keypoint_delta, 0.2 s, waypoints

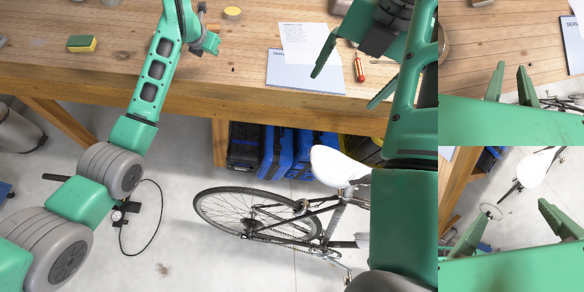R 235 286 276, 0 100 0, 75 0 -66, 104. L -21 478 616, 31 79 53, 86 0 -51, 25. Base. Camera 1491, 0 89 46, 100 0 0

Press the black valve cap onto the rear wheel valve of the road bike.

R500500500500500500500500500 L515507515502494506502495505
